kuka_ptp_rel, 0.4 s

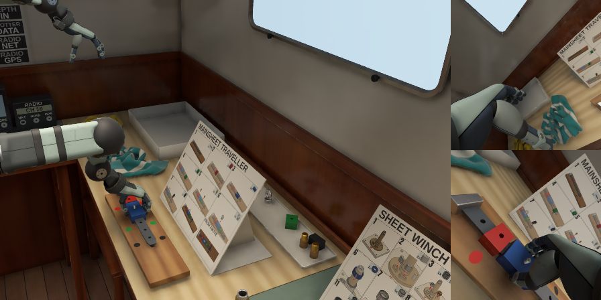R joints 92 15 60 98 63 39 3, 511 -80 868, 0 0 -100, 98 -18 0, 38, tips 12 15 104, 18 65 105, 3 66 105, -11 66 102. L joints 165 23 34 98 47 -29 -20, 521 194 1279, 0 0 -100, -100 0 0, 81, tips 13 10 103, 18 -89 104, 3 -89 105, -11 -90 102. Torso joints 797. Base. Camera 11 -1145 1660, 56 70 -45, 79 -61 3

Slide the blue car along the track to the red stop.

R: PTP_REL {A1 -0.20, A2 -1.07, A3 0.22, A4 -1.25, A5 0.18, A6 -0.69, A7 -0.11}
R: GRIP(23.1)
R: SET_thumb({thumb_x 0.0, thumb_y -1.0, thumb_z 0.5})
L: PTP_REL {A1 -0.07, A2 0.06, A3 -0.07, A4 -0.07, A5 -0.04, A6 0.01, A7 -0.09}
